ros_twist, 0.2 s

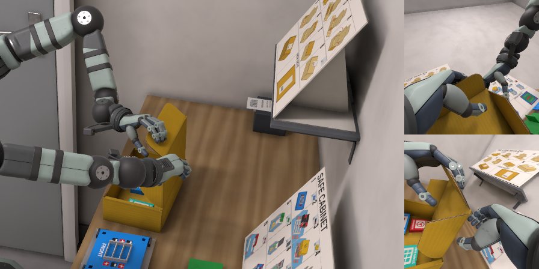R 641 -47 965, 1 50 -87, 69 62 37, 40, tips 12 13 105, 18 65 105, 3 66 105, -11 67 102. L 584 4 1006, 65 -61 -46, -50 12 -86, 48, tips 13 -11 104, 17 -71 105, 4 -72 104, -9 -70 100. Base. Camera 798 -1143 1812, -7 84 -54, 98 15 10

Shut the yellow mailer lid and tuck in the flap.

right_twist: {linear: {x: -0.010, y: 0.000, z: 0.002}, angular: {x: 0.00, y: 0.00, z: 0.00}}
right_gripper: {position: 0.040}
right_thumb: {thumb_x: 0.000, thumb_y: 0.000, thumb_z: 0.000}
right_index: {index_x: 0.000, index_y: 0.000, index_z: 0.000}
right_middle: {middle_x: 0.000, middle_y: 0.000, middle_z: 0.000}
right_ring: {ring_x: 0.000, ring_y: 0.000, ring_z: 0.000}
left_twist: {linear: {x: -0.013, y: -0.003, z: -0.035}, angular: {x: 0.00, y: 0.03, z: 0.00}}
left_gripper: {position: 0.058}
left_thumb: {thumb_x: 0.000, thumb_y: 0.000, thumb_z: 0.000}
left_index: {index_x: 0.001, index_y: -0.016, index_z: -0.003}
left_middle: {middle_x: 0.000, middle_y: -0.001, middle_z: 0.005}
left_ring: {ring_x: 0.000, ring_y: 0.000, ring_z: 0.000}
cmd_vel: {linear: {x: 0.000, y: 0.000}, angular: {z: 0.00}}
